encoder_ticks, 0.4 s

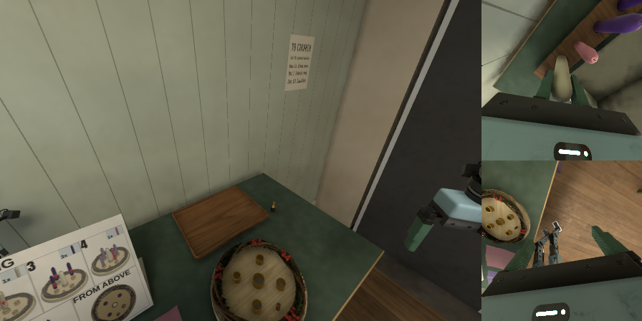R joints 118 80 -90 122 -77 104 -119, 327 -391 351, 0 0 -100, -30 -96 0, 110. L joints 105 72 -119 58 105 -70 -38, 412 674 144, 0 0 -100, -35 -94 0, 31. Torso joints 509. Base. Head 0 29. Camera 115 0 662, 88 0 -48, 0 -100 0
3391,2963,1028,3441,1171,3230,693,110,3238,2866,690,2707,3240,1249,1620,31,509,0,0,2048,2048,2375

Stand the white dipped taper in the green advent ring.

3385,2961,1024,3439,1169,3226,691,110,3296,2877,682,2724,3220,1200,1630,0,511,0,0,2048,2048,2373
